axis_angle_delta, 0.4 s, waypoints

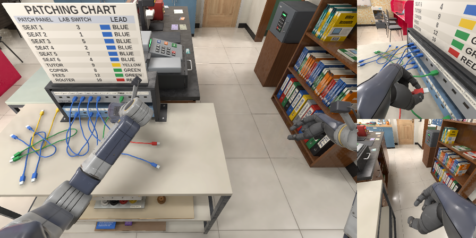R 458 -372 1058, 28 45 -85, 85 -53 0, 15, tips 15 25 124, 15 68 125, 6 43 74, -10 40 66, -22 39 59. L 628 218 992, 65 -5 -76, -11 -99 -2, 1, tips 16 -36 124, 17 -60 126, 6 -45 62, -10 -43 56, -22 -42 51. Base. Head 0 47. Camera 113 -1 1494, 68 0 -73, 0 -100 0

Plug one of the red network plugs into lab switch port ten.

right position: 0.0 0.0 0.0; rotation: -0.93 0.29 0.21 0.1; thumb: 0.0 0.0 0.0; index: 0.0 -0.1 0.0; middle: 0.0 0.0 0.0; ring: 0.0 0.0 0.0; little: 0.0 0.0 0.0
left position: 2.4 0.1 -6.1; rotation: 0.08 0.08 0.99 7.1; gripper: 0.0; thumb: 0.2 -1.6 -0.6; index: 0.1 1.8 -0.7; middle: 0.0 0.0 0.0; ring: 0.0 0.0 0.0; little: 0.0 0.0 0.0
base: 0.0 0.0 0.0
head: -0.2 -0.1
